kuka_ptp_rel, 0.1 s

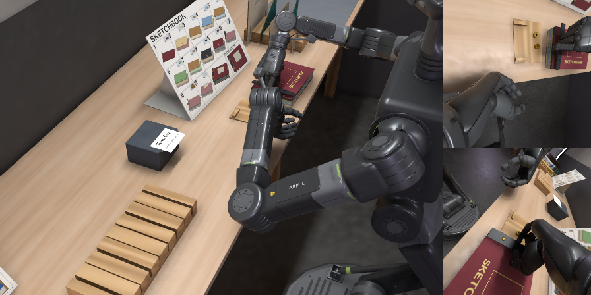R joints 46 53 -37 84 98 -88 -70, 455 -305 46, 0 0 -100, 1 100 0, 7, tips 17 30 107, 18 60 107, 6 45 63, -10 43 56, -22 41 51. L joints 53 15 -63 106 71 -78 112, 322 -135 88, -57 -73 -38, -57 1 82, 18, tips 15 -30 125, 21 -64 126, 4 -63 126, -12 -64 122, -27 -66 109. Torso joints 314. Base. Camera 5 1027 1016, 33 -68 -66, -90 -43 0

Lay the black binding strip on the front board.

R: PTP_REL {A1 -0.23, A2 0.00, A3 0.00, A4 -0.09, A5 -0.05, A6 0.16, A7 -0.22}
R: GRIP(0.0)
L: GRIP(18.3)
